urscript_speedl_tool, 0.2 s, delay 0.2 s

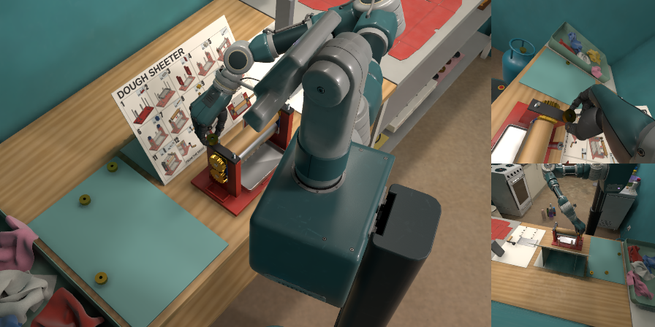R -81 1024 858, 0 100 0, -77 0 -63, 12, tips 12 29 125, 18 66 125, 6 45 69, -10 42 62, -22 41 56. Base. Camera 1220, 0 80 60, 100 0 0

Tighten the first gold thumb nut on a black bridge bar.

speedl(in_tool([0.002, -0.002, 0.001, 0.00, 0.00, 0.00]), a=5)
rq_move(206)
set_thumb([-0.006, -0.046, 0.007])
set_index([-0.004, 0.044, 0.006])
set_middle([0.000, 0.000, 0.000])
set_ring([0.000, 0.000, 0.000])
set_little([0.000, 0.000, 0.000])
set_base([0.000, 0.000, 0.00])
